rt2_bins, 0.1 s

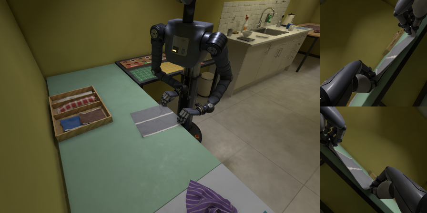R 281 5 13, 72 -25 -65, 66 -3 75, 0, tips 12 42 125, 17 52 126, 4 51 125, -13 47 122, -27 49 110. L 362 200 12, 70 -24 -67, -48 55 -69, 0, tips 16 -43 125, 21 -56 126, 4 -51 125, -12 -47 121, -28 -49 110. Base. Camera 1058 568 732, -63 -48 -61, -62 78 2

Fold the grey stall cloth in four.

0 130 127 132 128 131 127 255 128 128 128 128 128 128 128 128 128 128 128 128 128 128 128 131 127 133 126 131 128 253 128 130 129 129 127 129 128 127 129 128 128 128 128 128 128 128 128 128
